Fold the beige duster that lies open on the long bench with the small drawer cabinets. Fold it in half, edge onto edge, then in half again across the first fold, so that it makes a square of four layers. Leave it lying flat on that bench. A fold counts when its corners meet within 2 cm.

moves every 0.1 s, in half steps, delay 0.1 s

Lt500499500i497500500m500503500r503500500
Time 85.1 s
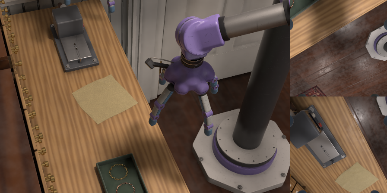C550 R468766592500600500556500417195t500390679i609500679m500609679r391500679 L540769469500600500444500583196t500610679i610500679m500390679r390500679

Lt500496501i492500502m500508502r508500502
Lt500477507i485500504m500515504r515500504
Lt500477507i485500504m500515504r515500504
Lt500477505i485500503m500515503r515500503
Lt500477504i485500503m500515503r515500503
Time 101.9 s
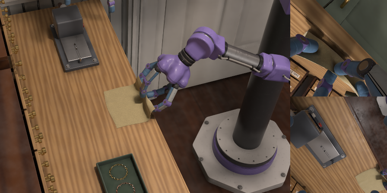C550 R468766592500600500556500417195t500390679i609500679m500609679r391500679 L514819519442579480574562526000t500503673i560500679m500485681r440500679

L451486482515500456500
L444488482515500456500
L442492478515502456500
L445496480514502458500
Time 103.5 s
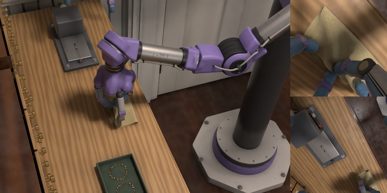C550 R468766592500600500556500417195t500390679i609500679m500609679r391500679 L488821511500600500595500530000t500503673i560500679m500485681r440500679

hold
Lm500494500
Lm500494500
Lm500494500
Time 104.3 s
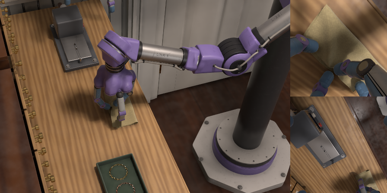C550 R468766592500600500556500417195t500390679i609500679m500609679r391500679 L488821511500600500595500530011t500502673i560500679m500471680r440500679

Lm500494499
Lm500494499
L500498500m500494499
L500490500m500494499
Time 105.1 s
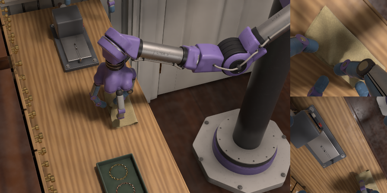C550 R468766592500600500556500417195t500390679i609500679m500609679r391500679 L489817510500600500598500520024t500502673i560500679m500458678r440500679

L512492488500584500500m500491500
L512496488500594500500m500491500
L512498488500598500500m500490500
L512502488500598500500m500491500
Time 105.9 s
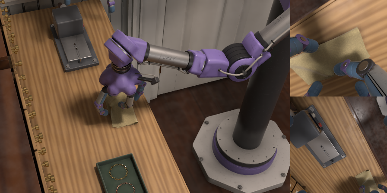C550 R468766592500600500556500417195t500390679i609500679m500609679r391500679 L494818506499600501547501412042t500502673i560500679m500440678r440500679

L504516497500524500500
L503510499500510500500
hold
hold
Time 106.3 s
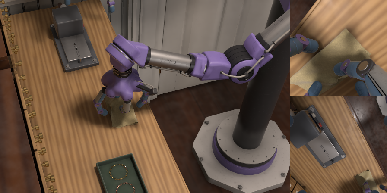C550 R468766592500600500556500417195t500390679i609500679m500609679r391500679 L494820505500600501531501405042t500502673i560500679m500440678r440500679

hold
Li494500502r506500502
hold
hold
Li494500502r506500502
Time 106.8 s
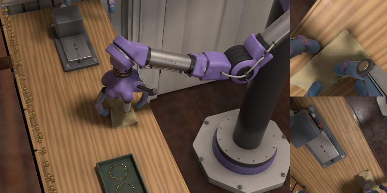C550 R468766592500600500556500417195t500390679i609500679m500609679r391500679 L494820505500600501531501405042t500502673i556500680m500440678r445500680

Li493500501r507500501
Li493500501r508500501
Li491500500r509500500
Li490500499r510500499
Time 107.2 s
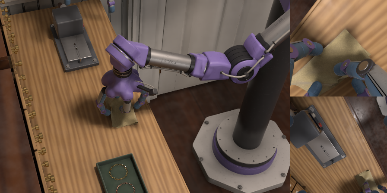C550 R468766592500600500556500417195t500390679i609500679m500609679r391500679 L494820505500600501531501405042t500502673i549500682m500440678r452500682

Li490500499r510500499
Li490500498r511500498
Li490500498r510500498
Li491500498r508500498
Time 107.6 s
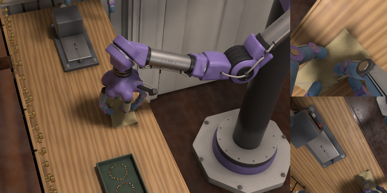C550 R468766592500600500556500417195t500390679i609500679m500609679r391500679 L494820505500600501531501405042t500502673i537500680m500440678r464500680

L500502500
L500514500
L500526500
L500524500
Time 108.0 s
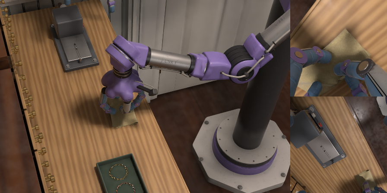C550 R468766592500600500556500417195t500390679i609500679m500609679r391500679 L494822505500600501532501405042t500502673i530500679m500440678r470500679

L500514500500498500500
L505508504500488500500
L510506507498476499500
L513506511498468499500
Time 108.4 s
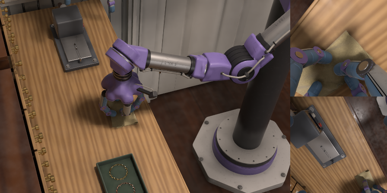C550 R468766592500600500556500417195t500390679i609500679m500609679r391500679 L495824505499600501537501407042t500502673i528501678m500440678r471500678

L514506513500462500500
L515506514501456498500
L518506513501454498500
L518506513500450500500
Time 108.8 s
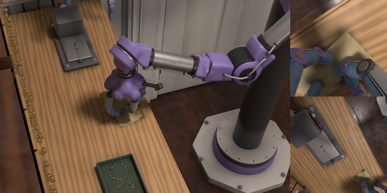C550 R468766592500600500556500417195t500390679i609500679m500609679r391500679 L497824508499600500562500422042t500502673i528500678m500441678r471500678

L520506514501448498500
L519506516503446499500
L519506516503444499500
L521506517501444498500
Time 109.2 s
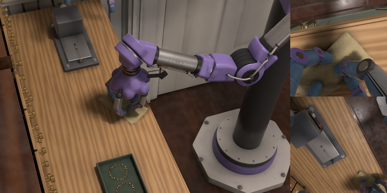C550 R468766592500600500556500417195t500390679i609500679m500609679r391500679 L501824511498600500587501451042t500502673i528500678m500440678r471499678

L518506518501444498500
L518506518501446498500
L519506516501446498500
L519506516501448498500
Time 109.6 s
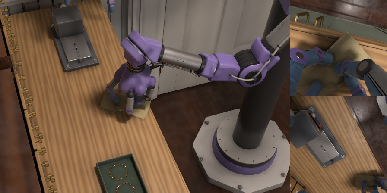C550 R468766592500600500556500417195t500390679i609500679m500609679r391500679 L505824514499600499599501489042t500502673i528500678m500440678r471499678

L517506515503452499500
L516506512502456501500
L514506512500460500500
L514506512501464498500
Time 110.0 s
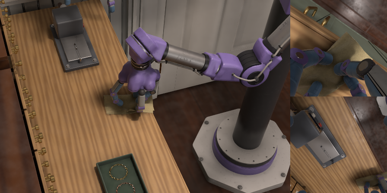C550 R468766592500600500556500417195t500390679i609500679m500609679r391500679 L508824517498600499597502524042t500502673i527500678m500440678r472499678

L511504510501470498500
L508496506500482500500
L505486503500494504500
L511478505495500515500
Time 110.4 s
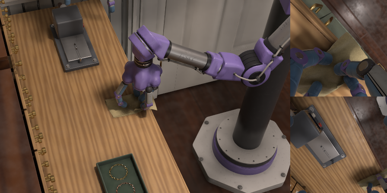C550 R468766592500600500556500417195t500390679i609500679m500609679r391500679 L510823519498600499592503540042t500502673i529500678m500440678r471500678

L517478506491500522500
L513486506494500517500
L504494500
hold
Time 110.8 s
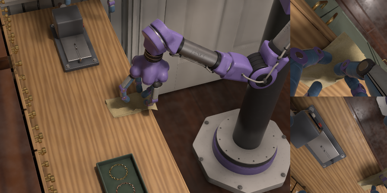C550 R468766592500600500556500417195t500390679i609500679m500609679r391500679 L512820520486599494591515540042t500502673i529500679m500440678r471500679

L500500500
L504500502499500502500
L522502509494506517500
L545502518486512533500
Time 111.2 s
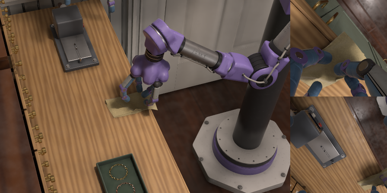C550 R468766592500600500556500417195t500390679i609500679m500609679r391500679 L513819520484598494590517539042t500502673i529500679m500440678r471500679

L556506521482510540500
L555512520482506540500
L552518517485502539500
L545524513486500538500
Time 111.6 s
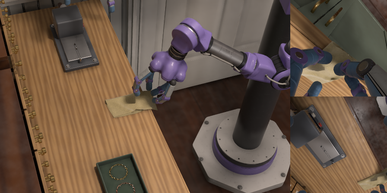C550 R468766592500600500556500417195t500390679i609500679m500609679r391500679 L523821524456589484583546530042t500502673i529500679m500440678r471500679

L533530510487500536500
L527534509488500534500
L520538505488500534500
L511540501488500534500
